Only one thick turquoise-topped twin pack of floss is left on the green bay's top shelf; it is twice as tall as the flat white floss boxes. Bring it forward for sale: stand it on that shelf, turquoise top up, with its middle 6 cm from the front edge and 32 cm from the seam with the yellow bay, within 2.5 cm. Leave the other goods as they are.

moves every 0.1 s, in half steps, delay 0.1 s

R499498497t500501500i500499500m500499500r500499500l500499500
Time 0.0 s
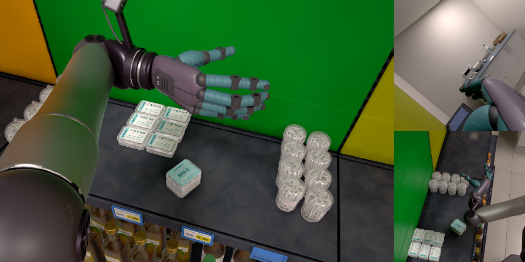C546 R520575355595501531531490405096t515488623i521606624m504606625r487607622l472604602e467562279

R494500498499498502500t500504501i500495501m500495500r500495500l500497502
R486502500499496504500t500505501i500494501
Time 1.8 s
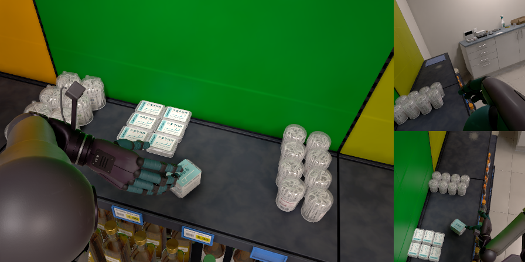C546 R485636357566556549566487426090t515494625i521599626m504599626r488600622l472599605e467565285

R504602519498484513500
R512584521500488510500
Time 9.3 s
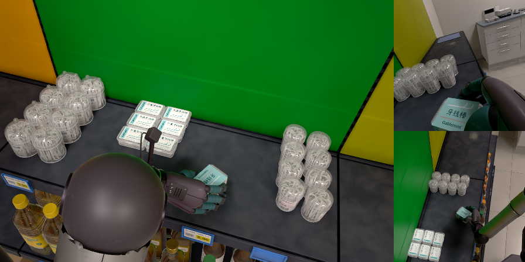C546 R514666363553560560578493438051t515512625i521578625m504577625r487576621l473574609e481573293

R494536467
R496536481
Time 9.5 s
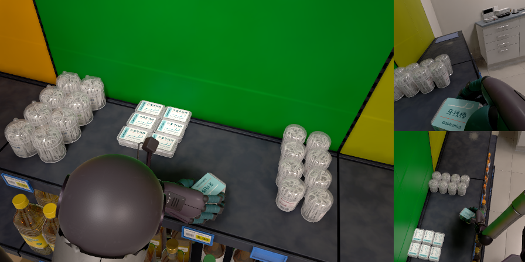C546 R513668360553560560578493438051t515512625i521578625m504577625r487576621l473574609e481573293

R498528492
R499518497
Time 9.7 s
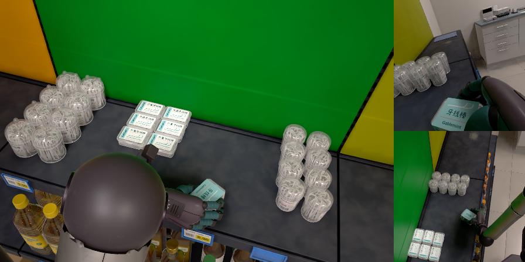C546 R513671359553560560578493438051t515512625i521578625m504577625r487576621l473574609e481574294

hold
hold
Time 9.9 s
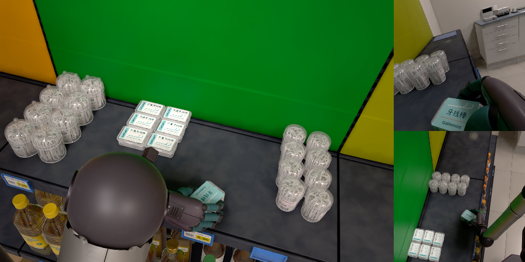C546 R513673359553560560578493438051t515512625i521578625m504577625r487576621l473574609e482575295

hold
R498500499t499518498i500491499m500494499r501498500
Rt499506500i500497500m500498500r500499500l500499500
Rt500499500i500501500m500501500r500501500l500501500
Rt500497500i500503500m500503500r500503500l500504500
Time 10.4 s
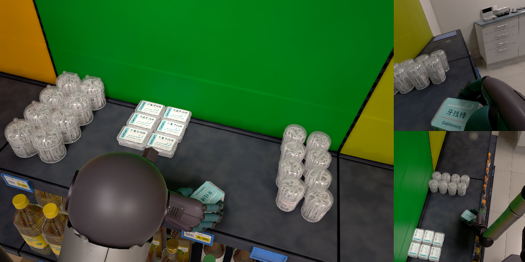C546 R513673359553560560578493438053t515511625i521579625m504578626r488576622l473574609e482576296

Rt500496500i500505500m500505500r500505500l500506500
Rt500485499i500516499m500518499r500517500l500520498
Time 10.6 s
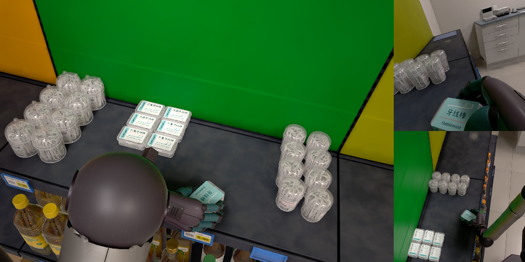C546 R513673359553560560578493438056t516509625i521580625m504579626r488577622l473576609e482576296

Ri500516500m500518500r500519500l500520496
Rt500491500
